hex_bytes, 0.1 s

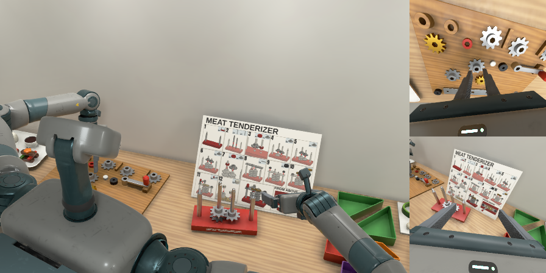R 269 941 1074, -14 55 83, 99 0 17, 128. L -398 1110 1391, 0 94 -34, 100 -1 -2, 31. Base. Camera 1169, 1 57 82, 100 -2 0

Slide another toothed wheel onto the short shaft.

80080080080080080000080580280B800800800AF2800800800
